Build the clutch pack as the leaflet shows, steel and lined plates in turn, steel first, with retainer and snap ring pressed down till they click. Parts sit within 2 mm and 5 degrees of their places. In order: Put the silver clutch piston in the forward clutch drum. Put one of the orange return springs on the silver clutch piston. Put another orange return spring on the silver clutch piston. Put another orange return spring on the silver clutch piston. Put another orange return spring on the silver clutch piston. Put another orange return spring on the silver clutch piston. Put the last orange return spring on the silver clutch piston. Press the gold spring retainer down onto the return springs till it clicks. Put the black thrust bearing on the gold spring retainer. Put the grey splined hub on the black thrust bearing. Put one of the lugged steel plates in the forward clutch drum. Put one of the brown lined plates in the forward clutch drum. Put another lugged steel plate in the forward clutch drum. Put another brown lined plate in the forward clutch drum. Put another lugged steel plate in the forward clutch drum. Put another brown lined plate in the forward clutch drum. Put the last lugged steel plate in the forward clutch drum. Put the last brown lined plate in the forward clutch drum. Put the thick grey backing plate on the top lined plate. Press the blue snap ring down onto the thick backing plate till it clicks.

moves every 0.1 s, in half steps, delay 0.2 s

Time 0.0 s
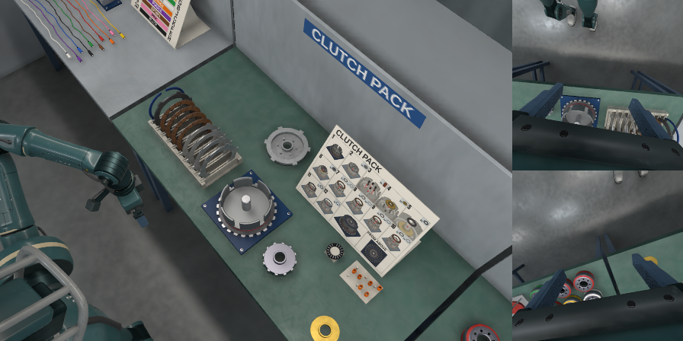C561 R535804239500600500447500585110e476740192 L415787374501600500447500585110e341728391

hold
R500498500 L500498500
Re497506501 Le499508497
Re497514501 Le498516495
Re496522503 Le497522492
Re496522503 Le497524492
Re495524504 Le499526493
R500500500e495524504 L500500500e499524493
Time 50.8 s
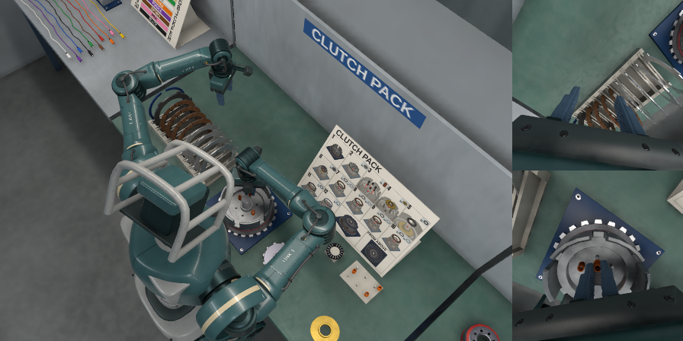C561 R491852416500600500599500490012e538786359 L470819493500600501464501407059e399779470

R500518500
R500518500
R499516502
hold
R500502500
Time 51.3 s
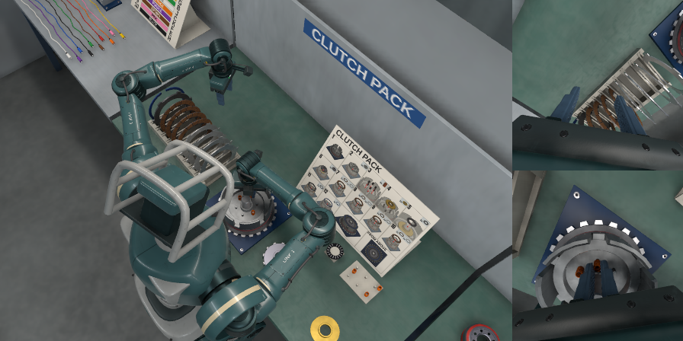C561 R491857416500600501599500489012e538788359 L470819493500600501464501407059e399779470

hold
hold
R500500500500500500508
hold
hold
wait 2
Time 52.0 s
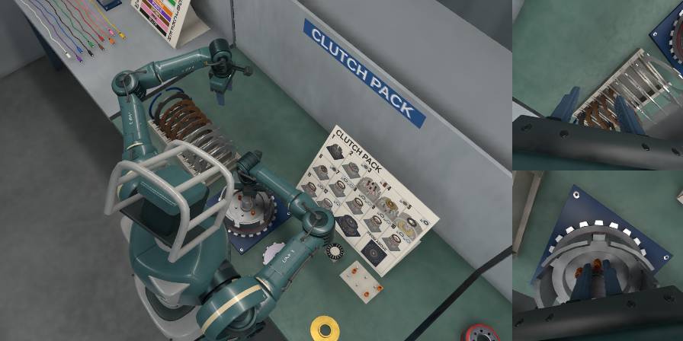C561 R491857416500600501599500490020e538789359 L470819493500600501464501407059e399779470

hold
R500468500
R504438497
R520426483
R538434466
R560460445e552470439
R576486431e557480424
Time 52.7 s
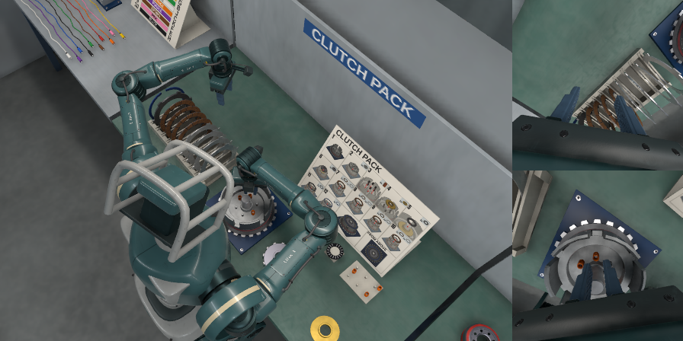C561 R493845413500600501599500490020e542781354 L470819493501600501464501407059e399779470

R584502424
R584504424
R583504426
R584506424
R584510424
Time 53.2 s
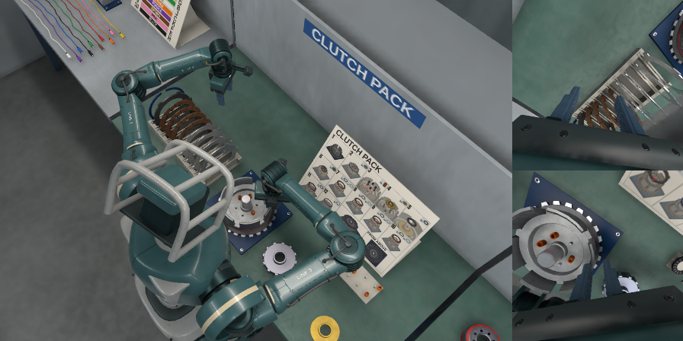C561 R513842395500600501599501490020e557779331 L470819493500600501464501407059e399779470

R583514426
R581516425
R581516425498500499500
R583518426
R583518426e494502407
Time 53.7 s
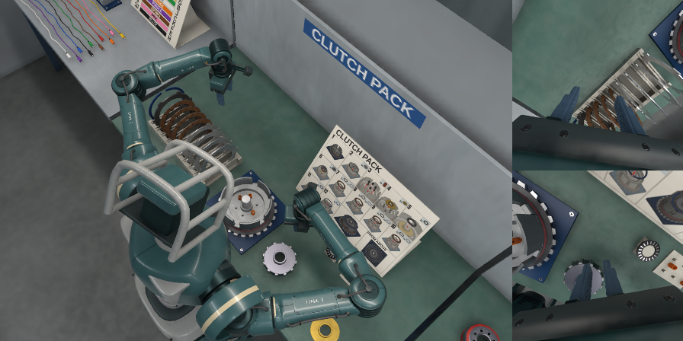C561 R535845376500600501599501490020e563781303 L470819493501600501464501407059e399779470

R583516426
R583516426
R583518426
R581518425498500499500
R581518425
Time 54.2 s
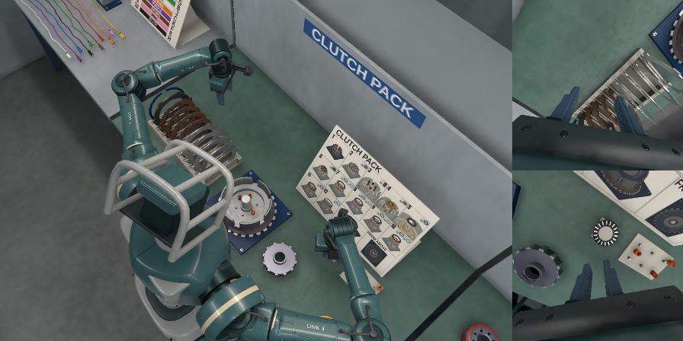C561 R557850356500600501599500490020e560783280 L470819493501600501464501407059e399779470

R581518425
R579522430e481504459
R570526439e487502473
R543536459
R518546482
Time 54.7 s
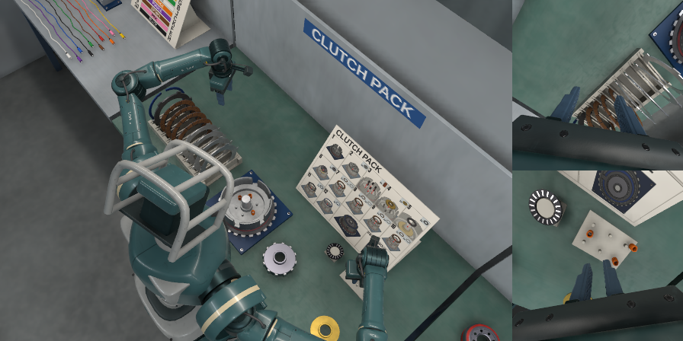C561 R579855337500600501599500490020e555785267 L470819493501600501464501407059e399778470

R505548496
R502542501
R500526500
hold
hold
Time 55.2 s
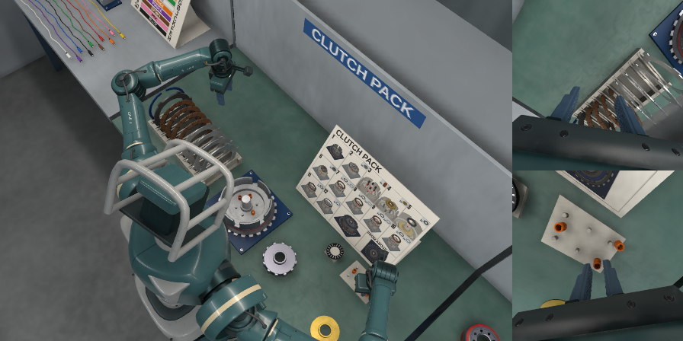C561 R583866334500600500599500490020e555788268 L470819493500600501464501407059e399778470

hold
R500498500500500500489
hold
hold
hold
hold
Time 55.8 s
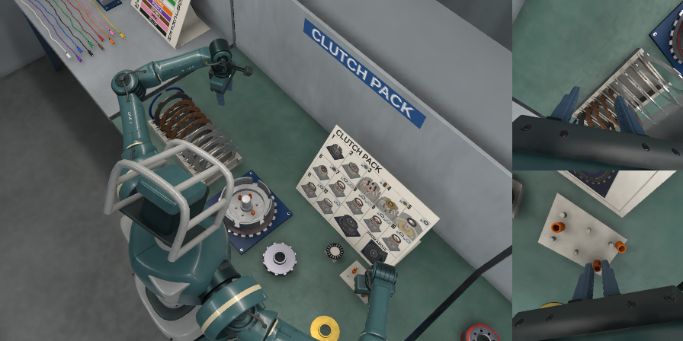C561 R583866333500600500599500490012e555788268 L470819493500600501464501407059e399778470

hold
R500470500
R495440504
R474428520
R445438537
R424456551
